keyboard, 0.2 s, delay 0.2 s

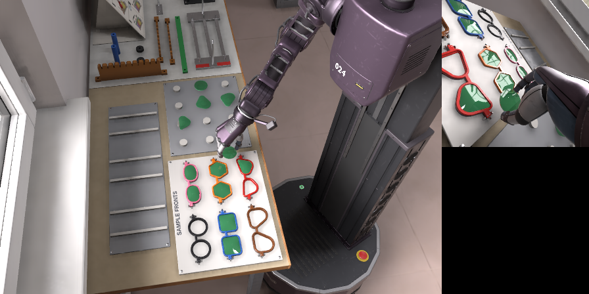R 30 1079 749, -2 100 -1, -84 -2 -54, 27, tips 12 12 105, 13 67 105, 6 37 59, -9 35 52, -18 34 48. Base. Camera 1119, 0 82 58, 100 -1 0

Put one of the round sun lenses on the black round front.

> a10 r2 s39 x14
